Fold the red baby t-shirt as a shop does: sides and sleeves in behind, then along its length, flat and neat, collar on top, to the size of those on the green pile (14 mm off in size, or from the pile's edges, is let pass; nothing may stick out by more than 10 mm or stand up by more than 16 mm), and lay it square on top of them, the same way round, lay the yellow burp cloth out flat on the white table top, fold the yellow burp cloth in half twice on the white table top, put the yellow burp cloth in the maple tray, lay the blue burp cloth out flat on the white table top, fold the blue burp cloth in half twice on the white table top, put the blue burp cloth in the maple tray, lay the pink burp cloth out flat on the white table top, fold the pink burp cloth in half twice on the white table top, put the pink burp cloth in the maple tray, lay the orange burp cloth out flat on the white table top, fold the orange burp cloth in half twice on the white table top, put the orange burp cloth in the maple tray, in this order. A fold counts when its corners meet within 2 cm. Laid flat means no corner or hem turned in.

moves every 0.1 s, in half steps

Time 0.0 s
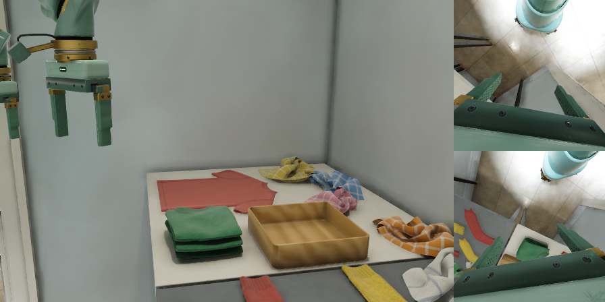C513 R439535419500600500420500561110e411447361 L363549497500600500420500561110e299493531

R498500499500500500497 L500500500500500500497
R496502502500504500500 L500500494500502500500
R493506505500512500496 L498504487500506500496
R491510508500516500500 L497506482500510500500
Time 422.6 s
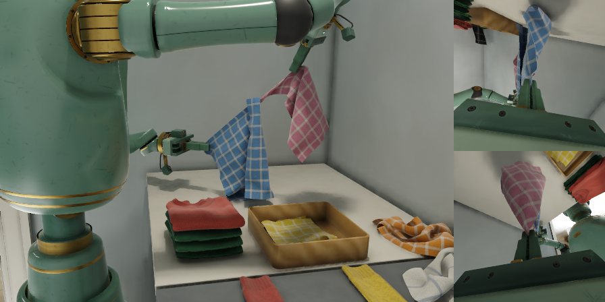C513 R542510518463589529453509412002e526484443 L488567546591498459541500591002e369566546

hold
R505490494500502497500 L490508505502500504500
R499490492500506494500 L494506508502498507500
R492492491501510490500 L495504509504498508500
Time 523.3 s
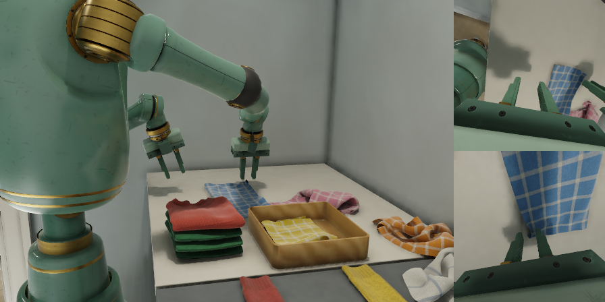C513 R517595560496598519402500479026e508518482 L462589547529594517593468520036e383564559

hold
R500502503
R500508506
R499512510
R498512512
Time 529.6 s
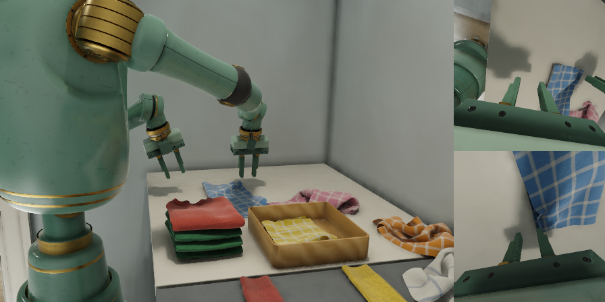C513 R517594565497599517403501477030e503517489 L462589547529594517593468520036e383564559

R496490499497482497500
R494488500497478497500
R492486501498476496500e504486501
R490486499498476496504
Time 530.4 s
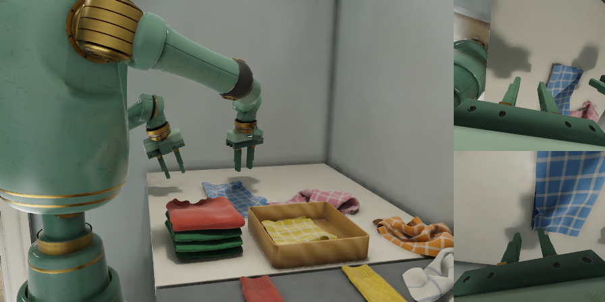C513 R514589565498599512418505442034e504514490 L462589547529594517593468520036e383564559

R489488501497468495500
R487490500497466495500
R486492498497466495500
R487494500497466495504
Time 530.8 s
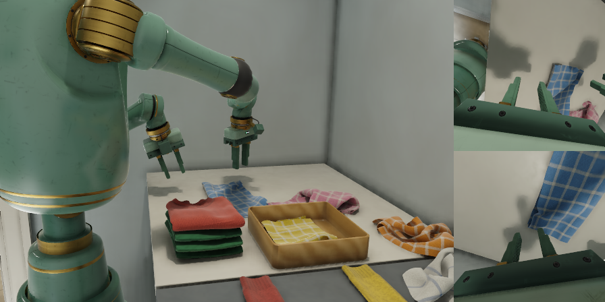C513 R511587565500600509434507426034e503513491 L462589547529594517593468520036e383564559

R486496501498466496500
R486498498498466496500
R485500496497466497500
R484500497497466497500
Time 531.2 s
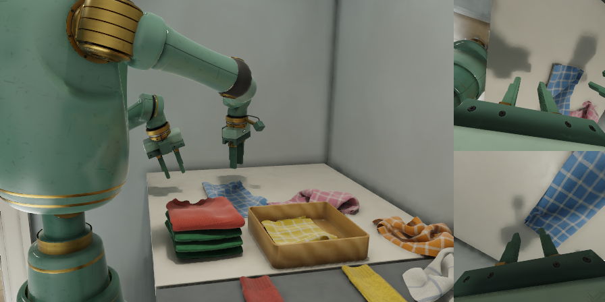C513 R508587565501600507459507409038e503513491 L462589547529594517593468520036e383564559

R484500500497466497500
R484500500497466497500e496494505
R484500500497468497500
R484500500498468499500
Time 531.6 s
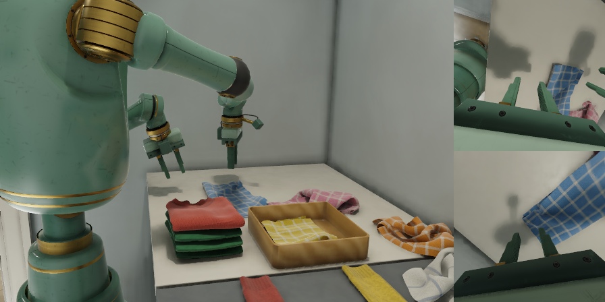C513 R505587565501600505484505401038e502513492 L462589547529594517593468520036e383564559

R484502500498470499500
R486502498497472497500
R484500500497472497500
R486502498500474497500
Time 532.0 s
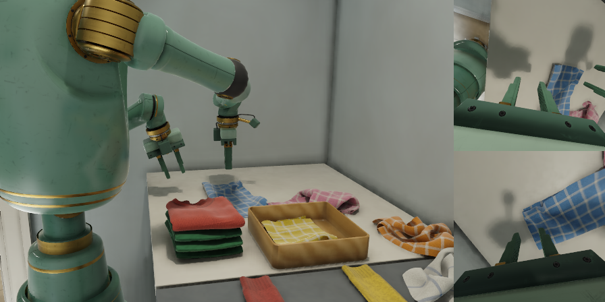C513 R501587565502600503507503400038e501513493 L462589547529594517593468520036e383564559

R486502498500476497500
R488500498498478499500
R490500499498480499500
R492502501498484499500
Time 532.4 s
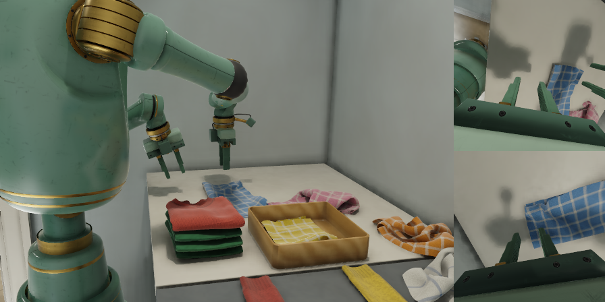C513 R499588564503600503524503403038e500514493 L462589547529594517593468520036e383564559

R496502499
R498500499500498500500
hold
hold
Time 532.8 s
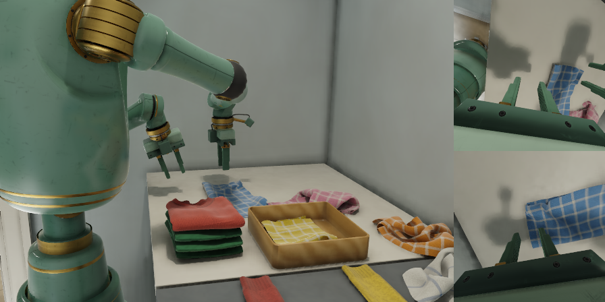C513 R498588564503600503528502404038e500514493 L462589547529594517593468520036e383564559

R506500484500500500496
R514500468499500502491
R521500457
R522500453499500502494
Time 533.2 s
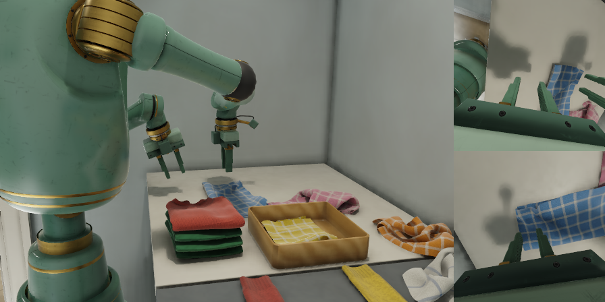C513 R501588559502600503528502404029e505514487 L462589547529594517593468520036e383564559

R525498448497500503500
R528498442497500503494e538490451
R529498438
R529498435496498502495
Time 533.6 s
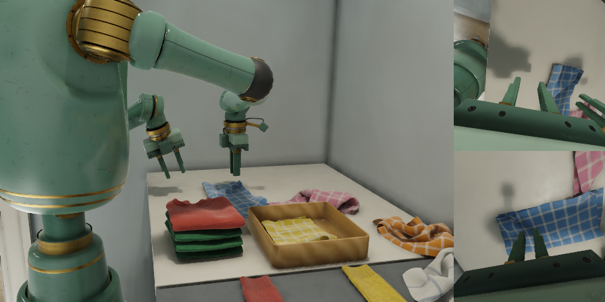C513 R508588544501600501528501404012e514513476 L462589547529594517593468520036e383564559

R531500432
R534502432499500502497
R535508430
R533512431
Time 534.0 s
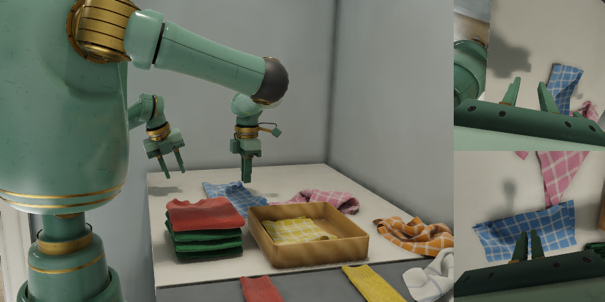C513 R515589529500600501528501404008e520513462 L462589547529594517593468520036e383564559

R531516435
R528518440499500502492
R524518450
R521520460
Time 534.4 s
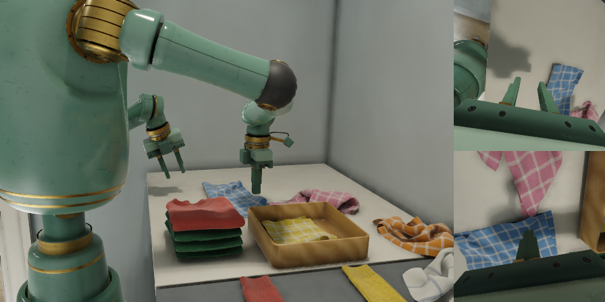C513 R521593518499600500528501404000e522514449 L462589547529594517593468520036e383564559

R515524470
R510526479
R506516490
R501506496
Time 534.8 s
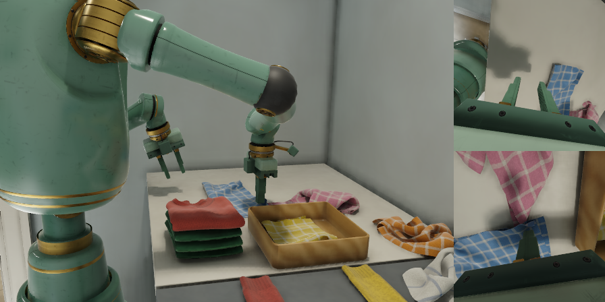C513 R523598513499600500528500404000e521516446 L462589547529594517593468520036e383564559

hold
hold
hold
R500504500
R500508500
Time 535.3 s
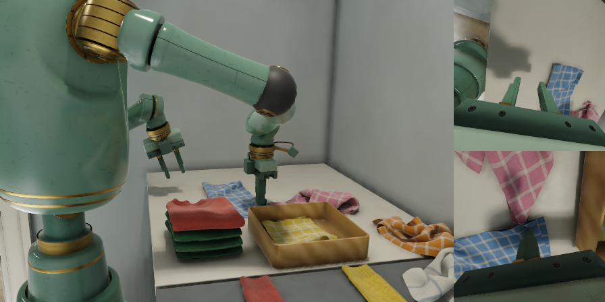C513 R523599513499600500528500404000e521516446 L462589547529594517593468520036e383564559

R500512497
R500512497
R500512497
R500512497
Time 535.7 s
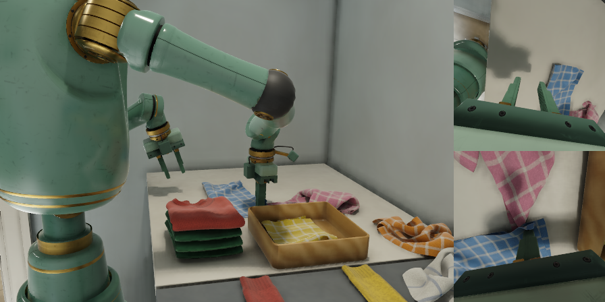C513 R523601512499600500528500404000e521518446 L462589547529594517593468520036e383564559

R498508499
hold
R500500500
R500502500
hold
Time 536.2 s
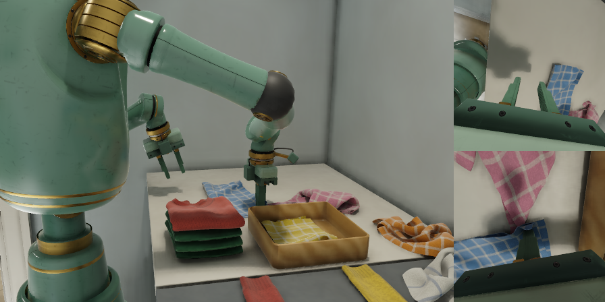C513 R523602512499600500528500404000e520519446 L462589547529594517593468520036e383564559

R500502500
R500502497
R500500494
R502502491
R503502490
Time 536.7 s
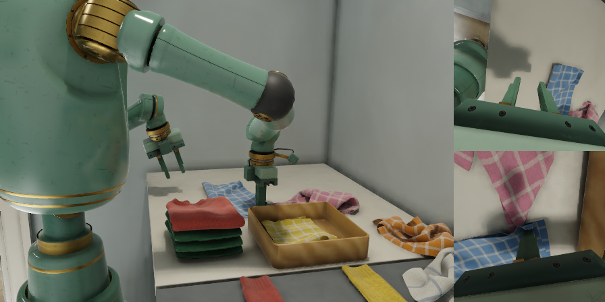C513 R523603511499600500528500404000e520519445 L462589547529594517593468520036e383564559

R503500490
R502500488
R502502488
R503502490
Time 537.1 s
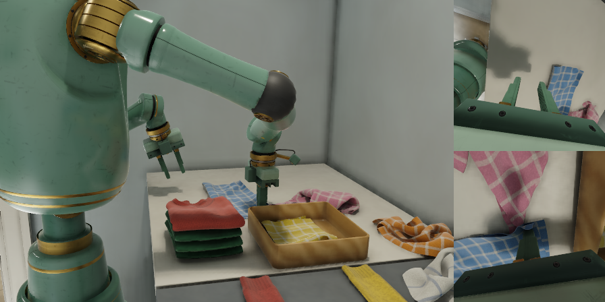C513 R524603509499600500528501404000e521518443 L462589547529594517593468520036e383564559

R503500490
R502502491
hold
hold
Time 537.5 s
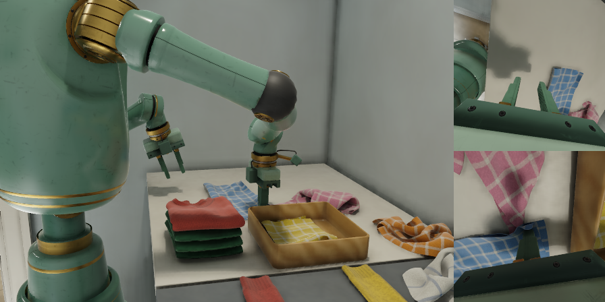C513 R524603508499600500528501404000e521518442 L462589547529594517593468520036e383564559

hold
hold
R498496499
R498490499
R500486500
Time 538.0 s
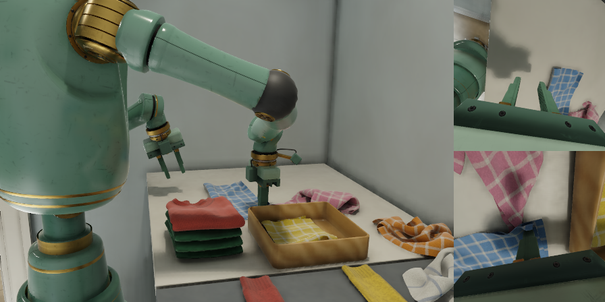C513 R524601508499600500528500404000e521518441 L462589547529594517593468520036e383564559

R500486500
R500486500
R500486500
R500488500500502500500
